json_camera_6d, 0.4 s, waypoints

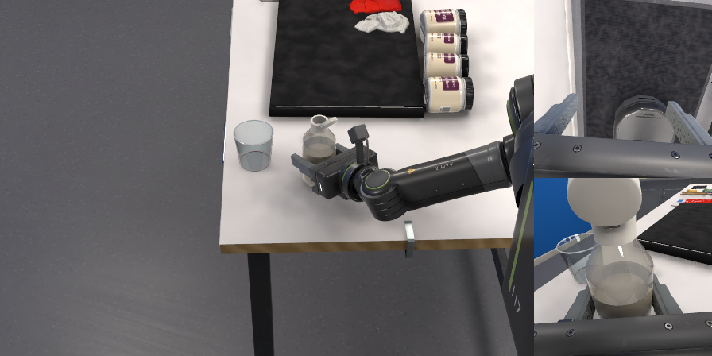R 82 -43 1584, -51 -33 79, 84 -38 38, 57. L -229 561 904, 4 74 67, 0 -67 74, 110. Camera 1081, -3 -74 -67
{"right": {"position": [0.082, -0.043, 1.584], "rotation": [-0.175, -0.860, -0.479, 0.839, -0.385, 0.384], "gripper": 0.057}, "left": {"position": [-0.229, 0.561, 0.904], "rotation": [-0.999, 0.026, 0.025, 0.001, -0.669, 0.743], "gripper": 0.110}}

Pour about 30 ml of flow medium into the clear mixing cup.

{"right": {"position": [0.079, -0.056, 1.571], "rotation": [-0.174, -0.859, -0.481, 0.839, -0.385, 0.385], "gripper": 0.052}, "left": {"position": [-0.229, 0.561, 0.904], "rotation": [-0.999, 0.025, 0.024, 0.001, -0.670, 0.742], "gripper": 0.110}}
